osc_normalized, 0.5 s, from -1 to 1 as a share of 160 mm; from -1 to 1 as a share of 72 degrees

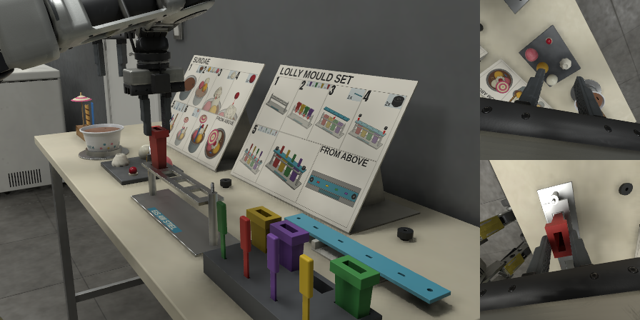R 406 134 164, 0 0 -100, 100 -5 0, 29. L 400 362 261, 1 0 -100, -62 78 -1, 46. Base. Camera 12 -776 374, 53 80 -27, 84 -55 -1

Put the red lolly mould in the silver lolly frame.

[-0.005, 0.000, -0.358, 0.000, 0.000, 0.000, 1.00, 0.000, 0.000, 0.000, 0.000, 0.000, 0.000, 0.16, 0.000, 0.000, 0.000]
